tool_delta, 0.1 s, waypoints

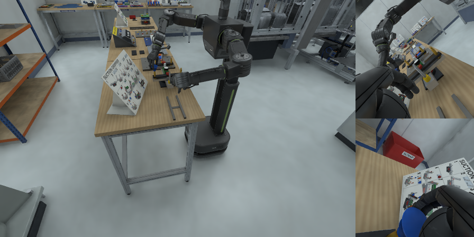R -156 534 1122, -4 100 -5, -45 -6 -89, 31, tips 13 17 104, 20 61 105, 5 61 105, -8 36 47, -18 35 43. L 11 525 848, -8 94 33, 23 34 -91, 52, tips 13 -7 105, 20 -71 106, 6 -72 105, -9 -34 55, -18 -33 50. Base. Camera 1595, 1 67 74, 100 -2 0

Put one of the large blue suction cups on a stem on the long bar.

R500500503501500500486t501512497i499493499m500494498r500500500l500500500 L501500500500500500501t500500500i500500500m500500500r500500500l500500500 B500500500
